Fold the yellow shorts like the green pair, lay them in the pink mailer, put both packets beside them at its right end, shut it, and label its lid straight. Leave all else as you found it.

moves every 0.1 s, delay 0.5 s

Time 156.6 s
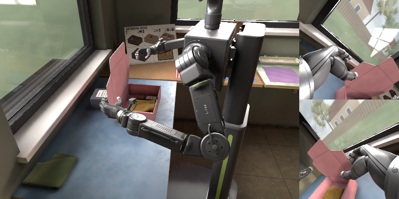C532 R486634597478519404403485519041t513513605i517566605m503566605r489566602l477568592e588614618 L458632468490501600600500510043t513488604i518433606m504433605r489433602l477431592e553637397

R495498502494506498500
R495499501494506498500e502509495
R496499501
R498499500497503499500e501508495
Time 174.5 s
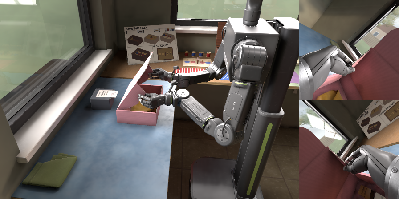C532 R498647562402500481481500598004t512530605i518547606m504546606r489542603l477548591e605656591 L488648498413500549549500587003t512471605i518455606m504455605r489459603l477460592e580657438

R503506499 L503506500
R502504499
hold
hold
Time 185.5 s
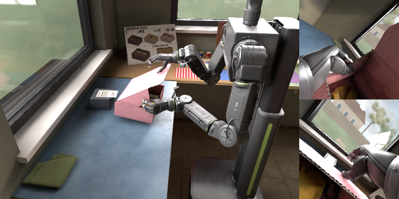C532 R504630539443582508419442512040t512514604i518567605m503566605r489567602l477569591e590657573 L492654497413500550550500587001t512471605i518459605m504456605r489459602l477460592e584657436

R497506500
Rt501493500 Lt503493498i500501500r501504498
hold
hold
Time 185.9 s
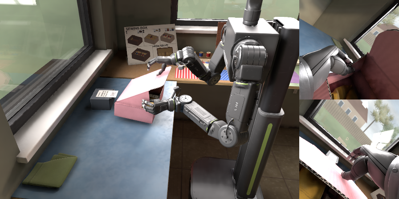C532 R503634540446584508417445512041t512513604i518567605m504566605r489567602l477569591e590657573 L492654497413500550550500587001t512472605i518459605m504456605r489458603l477460592e583657436

L500499500i500502499r501503498
L500500499
Rt502493500 L499502499
L499503498
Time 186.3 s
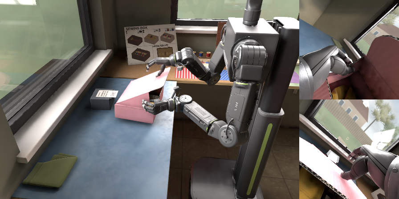C532 R502635540446584508417446512042t512512605i518567605m503566605r489567602l477569591e590657574 L492654497413500550550500587002t512471605i517458605m504456605r489458603l477460592e584657436

Rt501494500 L499504498
L499504499
Rt499495500 L499504499
Rt498495500 L499504499
Rt497496500
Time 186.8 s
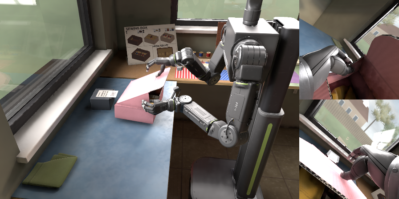C532 R502635540446584508417446512043t513511604i518567605m503566605r489567602l477569591e590657574 L491655497413500550550500587001t512471605i518458605m504456604r489458602l477460592e583657436

hold
Rt497497500
hold
Rt497498500
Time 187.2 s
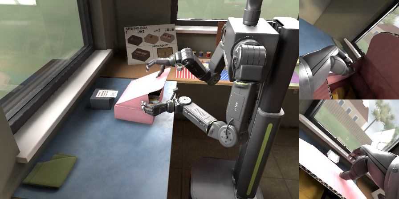C532 R502636540446584508417446512044t515510604i518567605m504566605r489567602l477569591e590657574 L491656497413499550550500587001t512471605i518458605m504456604r489458602l477460592e583657436

hold
Lt502496499i500501500r500502499
Lt501498500r500501500
Rt499498500 Lt500501500i500499500r500499500
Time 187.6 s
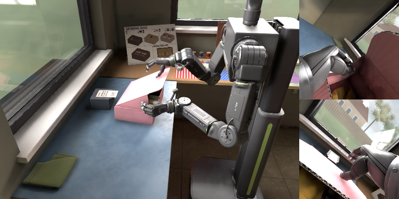C532 R502636540446584508417446512044t513510604i518567605m504566605r489567602l477569591e590657574 L490657497413500550550500587001t512471605i518458605m504456604r489458602l477460592e583657436

Lt500501500m500498500r500498500l500498500
Lt500502500i500497500m500497500r500498500l500497500
Rt500498500 Lt500502500i500497500m500496500r500497500l500496500
Lt500505500i500492500m500493501r500493500l499492501
Rt501499500 Lt500509499i500486500m500488500r500485500l499486500
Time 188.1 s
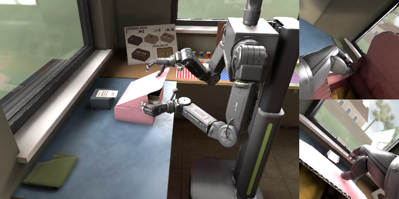C532 R502636540446584508417446512043t512511604i518567605m504566605r489567602l477569591e590657574 L490657497413500550550500587002t513472605i518458605m504456604r489458602l477460592e583657436

Lt500506499m500490500r500488500l500485500
Lt500503500m500494500r500492500l500492499
Rt501499501 Ll501494499
hold
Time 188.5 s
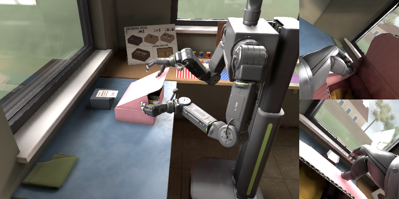C532 R502636540446584508417446512043t511511604i518567605m504566605r489567602l477569591e590657574 L490657497414500550550499586006t512474605i518456605m504454604r489456602l477457592e583657436

Rt502499500 Lt500499500
Lm500499500
hold
hold
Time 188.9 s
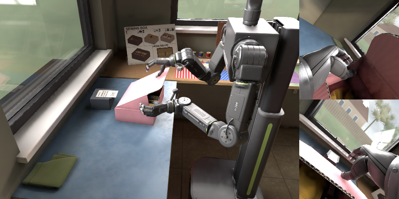C532 R502636540446584508417446512043t512511604i518567605m504566605r489567602l477569591e590657574 L490657497414500550550499586026t512481604i518442605m504442605r489442602l477442592e583657436

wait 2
Rt501500500 L504498500
Rt501500500 L507498500
Rt500499500 L513498498
Rt499500500 L518498496
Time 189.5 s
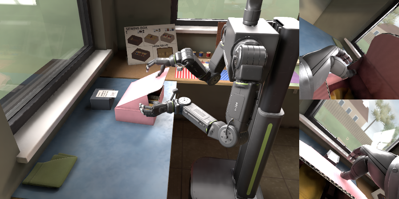C532 R502636540446584508417446512042t513511605i518567605m504566605r489567602l477569591e590657574 L490657497414500550550499586026t512480605i518442605m504441605r489441602l477439591e583657436

L521498494
L520498493
L516498492
L512498490500501501500
L508497486500503501500
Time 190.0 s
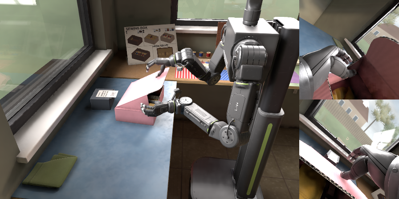C532 R502636540446584508417446512042t514512605i518567605m503566605r489567602l477569591e590657574 L493657496414500550550499586026t512480605i518442605m504441605r489441602l477439591e584657435

L505497482500506501500
L503497477499508500500
L501496475499510500500
L500496475499510500500
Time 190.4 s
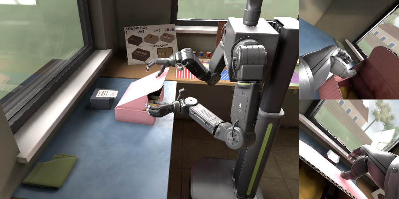C532 R502636540446584508417446512042t513512605i518567605m504566605r489567602l477569591e590657574 L498656494414500550550499586026t512480605i518442605m504441605r489441602l477439591e589656432

L499496478500510500500
L499496485
L500498491500504500500
L501499497
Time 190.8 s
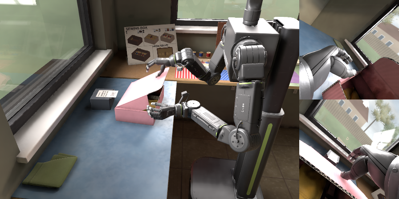C532 R502636540446584508417446512042t513512605i518567605m503566605r489567602l477569591e590657574 L500655488417500556556500583026t512480605i518442605m504441605r489441602l477439591e590653425

hold
hold
L499499497500502500500t500496500i500502500m500502500r501503500l500503500
L497498493501504500500t500494500i500505500m500504500r501505500l500505500
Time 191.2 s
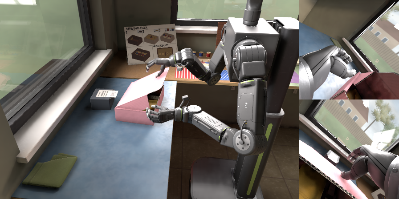C532 R502636540446584508417446512042t513512605i518567605m504566605r489567602l477569591e590657574 L500654482423500563563500577026t512480605i518442605m504441605r489441602l477439591e590646414

L492498488501508500500m500504500r500505500
L488498484501510500500t500495500i500505500m500504500r500505500l500504500
L484497482501513500500t500495500i500505500m500504500r500505500l500504500
L481497481501515500500t500495500i500505500m500504500r500505500l499504500
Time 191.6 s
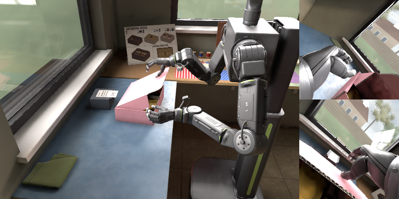C532 R502636540446584508417446512042t513512605i518567605m504566605r489567602l477569591e590657574 L500654481423500564564500577026t512480605i518442605m504441605r489441602l477439591e590645412

L480496483500516500500t500495500i500505500m500504500r500506500l499504500
L480497485500517500500t500495500i500505500m500504500r500506500l500504500
L479498490499516500500t500495500i500505500m500504500r500506500l500504500
L478499494498516501500t500495500i500506500m500504500l500504500
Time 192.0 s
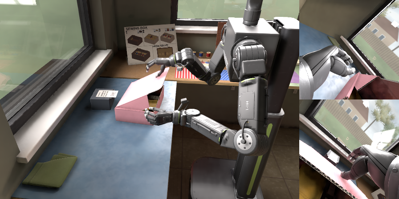C532 R502636540446584508417446512042t513512605i518567605m503566605r489567602l477569591e590657574 L497654478429499570570499571014t512473605i518448605m504446605r490448602l477445591e588641408

L477500498496516501500m500504500l500504500
L476500500495516501500m500505500l500504500
L474500502495516501500t500496499m499500500
L472499503494516501500t501489496i499507498m500501499
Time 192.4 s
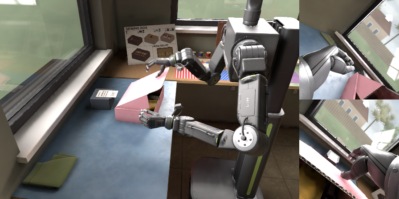C532 R502636540446584508417446512042t512512605i518567605m504566605r489567602l477569591e590657574 L491653473442498582582499558002t513467605i518454606m504451605r490455603l477450591e583633401

L470499504494515501500t502481492i499511496m500503498
L469499505493515502500t504473486i498516493m501506497
L470498505492515502500t505474486i498515493
L472498506491515503500t504485493i498509496m500504498
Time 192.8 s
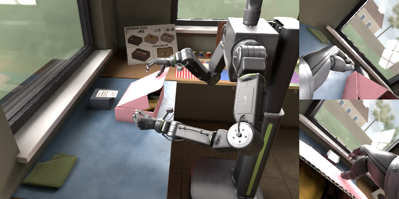C532 R502636540446584508417446512042t512512605i518567605m504566605r489567602l477569591e590657574 L484653473458500591591502542000t512465605i518457606m504456605r490458602l477455591e578630399

L476498507490515503500t505481490i498511495m500506497
L478499508489515504500t507472482i498517491m500510495
L480499509487514505500t504486493i498509496m501505497
L481498512485513506500t503491495i498506497m501504498
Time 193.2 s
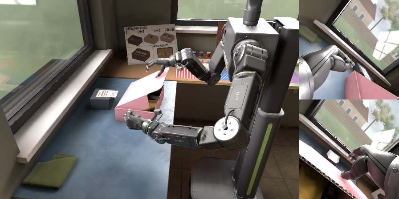C532 R502636540446584508417446512042t512512605i518567605m503566605r489567602l477569591e590657574 L475653474474505596596506526000t511459603i518460605m504456605r490458602l477456591e566625400

L482498514483512507500t503492496
L483498516482512509500t507473481i497517490m501510495
L484498517481512510500i497517491
L484498518480511511500
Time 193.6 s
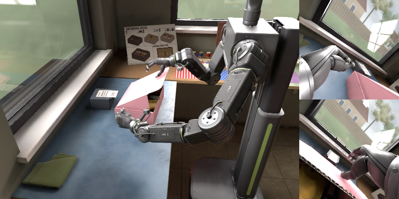C532 R502636540446584508417446512042t512512605i518567605m503566605r489567602l477569591e590657574 L467654477489514598599512509000t511455601i518461604m502455605r490458602l477456591e553618403

Rt501500500 L484498519479510511500t506476483
L485498520479510512500t506477484
L486498520479510512500t504489494i499509496m502506498
L487499522479510512500i499508496
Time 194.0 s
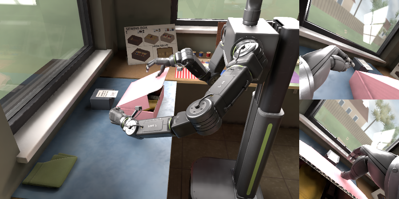C532 R502636540446584508417446512042t513512605i518567605m504566605r489567602l477569591e590657574 L461654481501531595598520493000t511453601i518462604m502455605r490458602l477456591e544613408

Rt499500500 L488500524479510512500t506481488i499514493m502509496
L489500524479509512500t507480487i500514493m502510495
L491500524480509511500t507481488i500513493
L492500523480509511500t505485491i499510495m502508496
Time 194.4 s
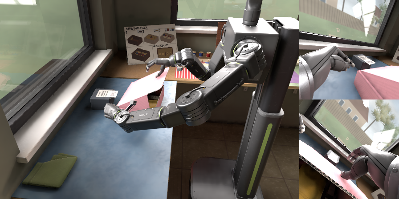C532 R502636540446584508417446512042t513512605i518567605m504566605r489567602l477569591e590657574 L456655486507551586593528476000t511451600i518462604m502455605r490458602l477456591e536608414

L493501523481510510500t504493496i499506497m502505497
L493502523481510510500t504494497i499505497
L493502525480510510500t504490495i499508496m501506497
L494503527480511510500t506477484i498515491m501511494
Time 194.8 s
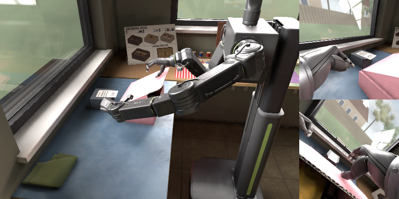C532 R502636540446584508417446512041t512512604i518567605m504566605r489567602l477569591e590657574 L452656493507570571585533460000t511451600i517463604m502455606r490458602l477456591e529603421

Rt500499500 L495504529479511511500
L495505529480512511500
L496506528481511510500t507481486i498513493m503509495
L497507527482510509500t507484488m502505497
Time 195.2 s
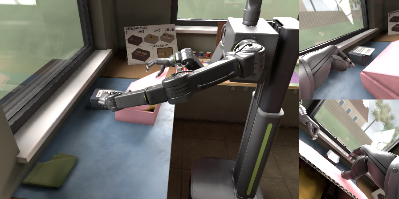C532 R502636540446584508417446512041t512513604i518567605m504566605r489567602l477569591e590657574 L450657499506583555577531444000t511452600i517463603m503455605r490458602l477456591e524598429

L499507525485508508500
L500508522487507507500t503497499i499507497m501501500
Rt500499500 L502510518490505505500t503496498
L504513515492504504500t504493496i499510495m501502499
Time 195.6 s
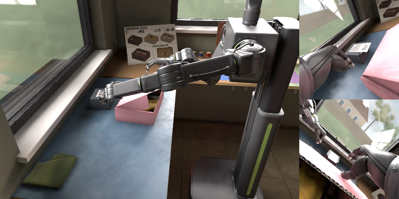C532 R502636540446584508417446512041t512513604i518567605m504566605r489567602l477569591e590657574 L447659508501594535566526429000t510446597i517465602m502460603r490458602l477456591e519593440

L505515512494503503500t504490494i499513494m501504498
L506516510496503503500t505488492i499514493m501505497
L506515508497502502500
Rt500498500 L505514506t503496498i499508496m500502499
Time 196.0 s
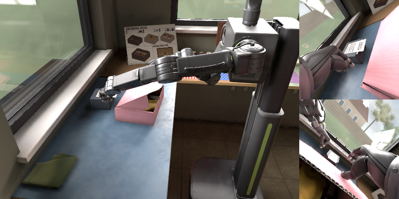C532 R502636540446584508417446512041t513513604i518567605m504566605r489567602l477569591e590657574 L446662515496598520557518420000t511447597i517461604m503459603r490458602l477456591e517591451

L504511504t503495497i498509496
L503508503t503492495i499510495m500503499
Lt505486490i498514492m501505497
Lt503497499i498507497m501501500
